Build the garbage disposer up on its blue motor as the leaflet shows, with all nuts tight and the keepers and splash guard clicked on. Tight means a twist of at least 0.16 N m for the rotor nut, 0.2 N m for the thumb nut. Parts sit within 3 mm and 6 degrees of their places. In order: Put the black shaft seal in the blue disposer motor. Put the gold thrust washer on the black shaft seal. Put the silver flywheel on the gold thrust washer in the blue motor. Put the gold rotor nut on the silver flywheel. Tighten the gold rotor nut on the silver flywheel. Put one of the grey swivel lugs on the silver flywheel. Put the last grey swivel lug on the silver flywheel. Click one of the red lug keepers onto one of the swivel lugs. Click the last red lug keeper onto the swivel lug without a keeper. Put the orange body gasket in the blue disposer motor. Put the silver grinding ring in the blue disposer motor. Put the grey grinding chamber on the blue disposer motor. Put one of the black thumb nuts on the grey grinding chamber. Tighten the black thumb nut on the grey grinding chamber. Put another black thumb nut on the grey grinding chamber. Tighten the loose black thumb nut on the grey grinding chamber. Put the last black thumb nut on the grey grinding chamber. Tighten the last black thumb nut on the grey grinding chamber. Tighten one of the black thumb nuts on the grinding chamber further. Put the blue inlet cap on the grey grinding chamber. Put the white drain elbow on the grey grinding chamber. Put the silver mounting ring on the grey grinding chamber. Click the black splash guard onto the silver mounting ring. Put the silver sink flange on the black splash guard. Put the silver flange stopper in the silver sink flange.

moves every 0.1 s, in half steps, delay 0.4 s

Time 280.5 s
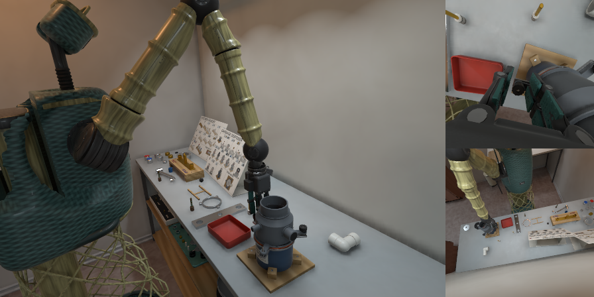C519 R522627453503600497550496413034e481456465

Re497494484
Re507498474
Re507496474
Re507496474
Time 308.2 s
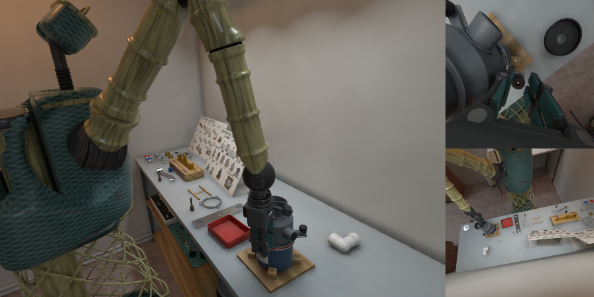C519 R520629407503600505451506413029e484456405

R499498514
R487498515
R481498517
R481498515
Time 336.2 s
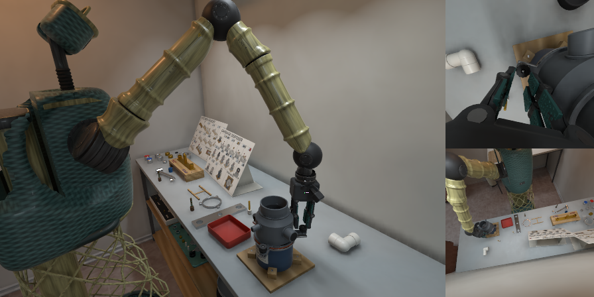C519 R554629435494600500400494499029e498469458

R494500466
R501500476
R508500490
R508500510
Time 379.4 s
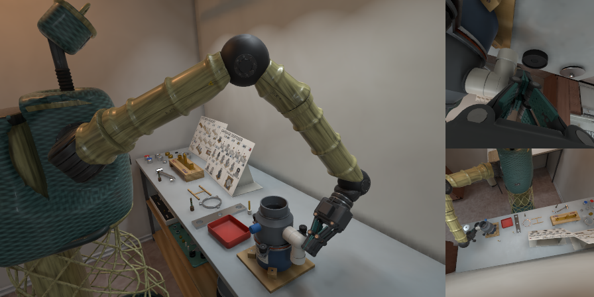C519 R552628400436566461551499414000e510499408

Re497518438
Re497520438
R498498500e495522438
Re495526440
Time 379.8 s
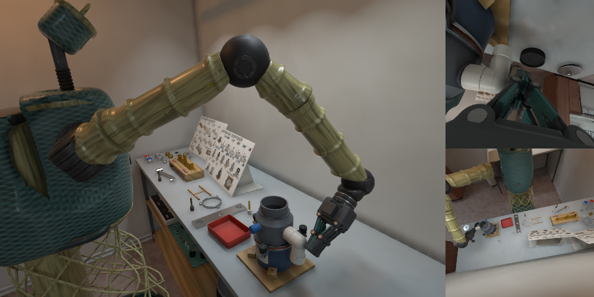C519 R553626398436566461551499414000e510501401

Re495530442
Re495530444
Re495534446
Re493536446
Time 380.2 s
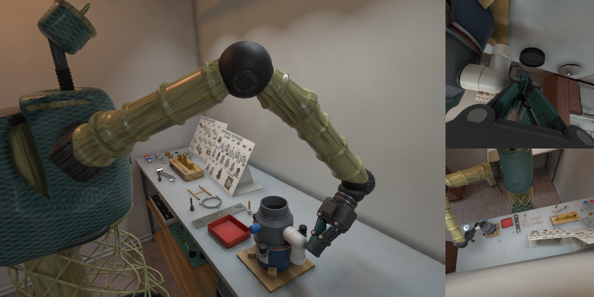C519 R553626398436566461551499414000e509505388

R500492506500500500540e494528458
R507472518500504498540e495504484
R512460539502508496540e498490504
R508470576504516492540e503488520
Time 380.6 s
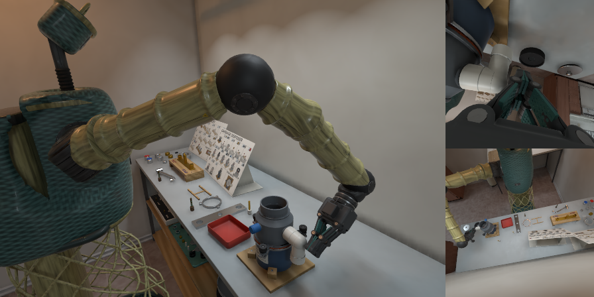C519 R553626397436566461551499414000e508513376

R503488606506522490540e510492532
R507496614505524488540e512496533
R509498612507526486540
R501498610507528486526
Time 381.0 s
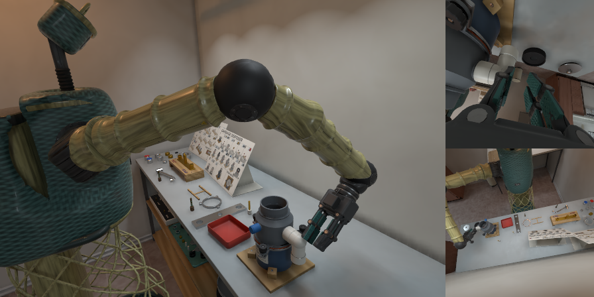C519 R555621406436569467545499411050e507512375

R493496610505526486500e503488528
R485498613503526486500e501486524
R481500609503526484500e501484522
R477500605505526484500
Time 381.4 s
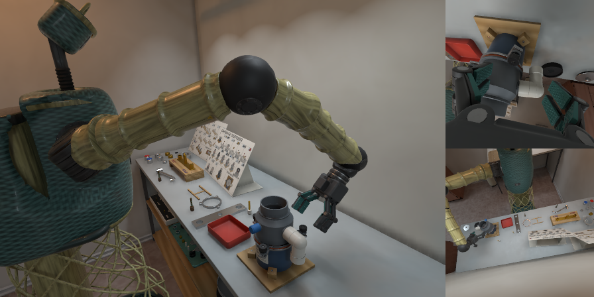C519 R557620430438576481527499404111e510510383

R471500603503526486500
R467498602501526486500e495474528
R463498602501526484500e493472526
R456500596501526484500e491466528
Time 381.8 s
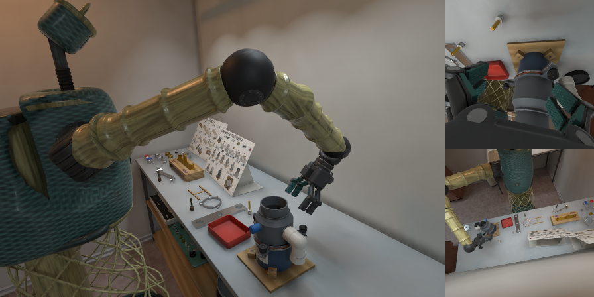C519 R553620454445583494509498400112e510507389

R452500592501526484500e490462537
R446500593499528484500e488458543
R440502589499526484500e484454549
R434502583497526484500e481450557
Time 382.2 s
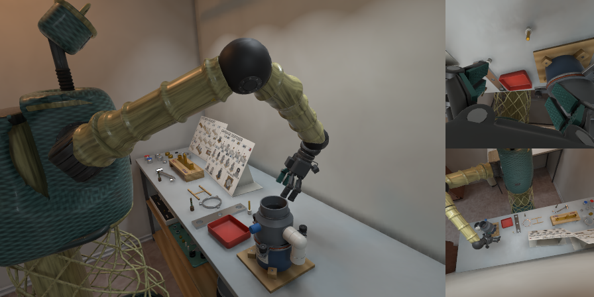C519 R545620475454589503490498401112e509500397

R428502578497526486500
R423502574497526486500
R421506570495526486500
R417510566493526486500e459442600
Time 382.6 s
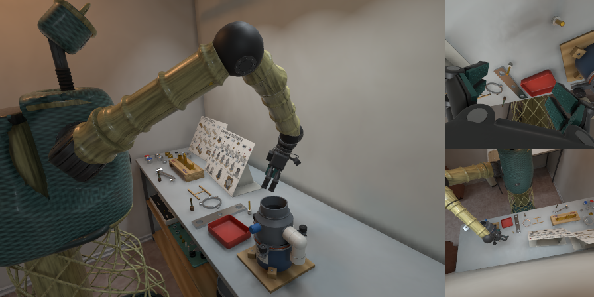C519 R533620495466594509470499405112e506490408

R415514562493524486500
R412518554493524488500
R410522548493524488500
R410526540491524488500
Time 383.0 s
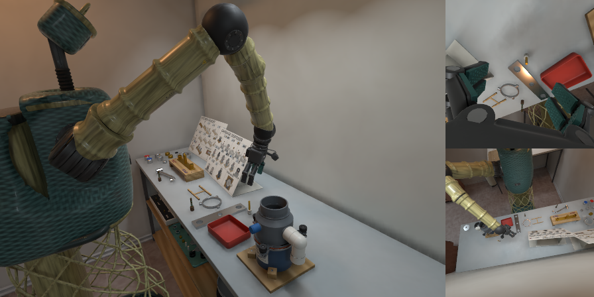C519 R515622510478597511451499413112e498477428

R410532534491524488500
R409538530491526488500
R411544530490524490500e410500634
R421560528490522490500e424524630
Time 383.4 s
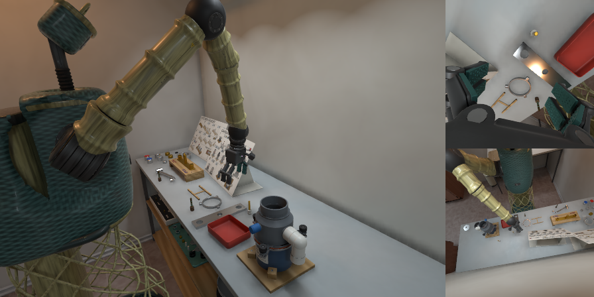C519 R498626520488599509438500422112e487469449

R441572521492518492500e445542615
R467570514496510496500e484550577
R488560507e514548537
R498542500e519536519
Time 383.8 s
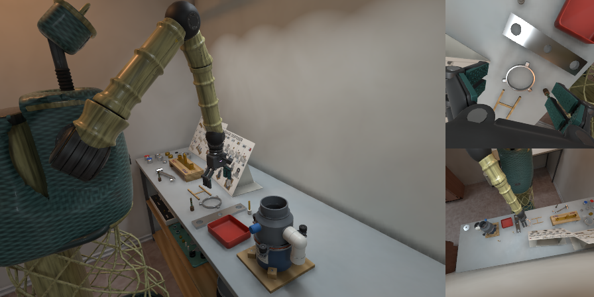C519 R479635527497600503424500435112e467465480

R500526498
R498510500
R498502502500500500500
R500500500
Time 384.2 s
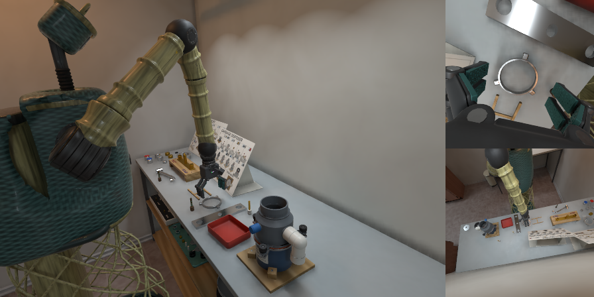C519 R473650529500600500420500440112e462475498

hold
hold
R500524500500502500500
R502546500500506500500e517540521
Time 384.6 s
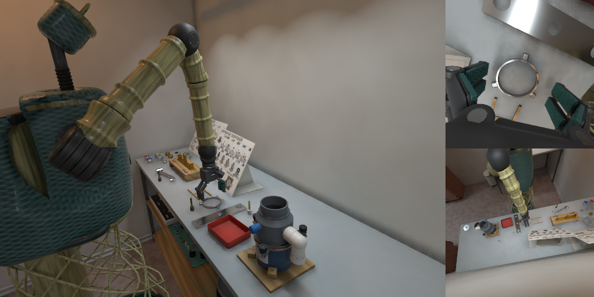C519 R473652529500600500420500440112e463478500

R504550500
R504536500500504500500
R500524500
R498516500
